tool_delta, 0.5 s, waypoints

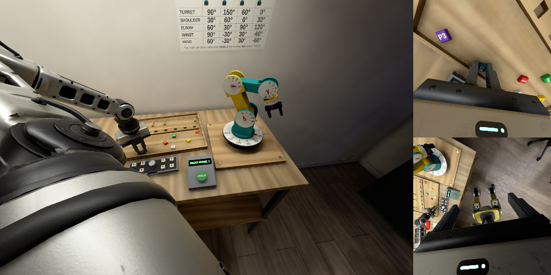R 284 -55 144, 0 100 0, 71 0 -71, 110. L -288 457 405, 0 100 1, 78 0 63, 18. Base. Head 45 43. Camera 481, 0 68 73, 100 0 0

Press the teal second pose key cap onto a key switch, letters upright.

L497500460501499510492 B500500500
